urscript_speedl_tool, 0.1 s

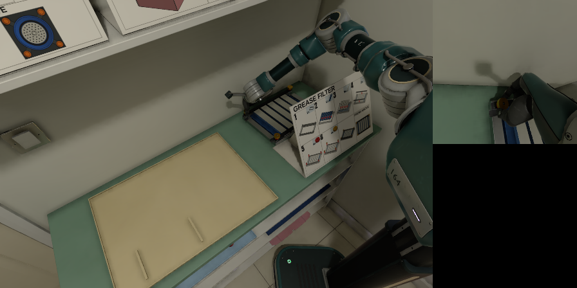R 94 746 842, 0 100 0, -2 0 100, 11, tips 15 28 124, 15 61 125, 7 45 63, -10 43 56, -22 41 51. Base. Camera 1649, -5 76 65, 100 7 0

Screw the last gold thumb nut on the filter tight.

speedl(in_tool([-0.005, 0.001, -0.006, 0.01, 0.00, 0.18]), a=5)
rq_move(255)
set_thumb([0.000, 0.000, 0.000])
set_index([0.000, 0.000, 0.000])
set_middle([0.000, 0.000, 0.000])
set_ring([0.000, 0.000, 0.000])
set_little([0.000, 0.000, 0.000])
set_base([0.000, 0.000, 0.00])
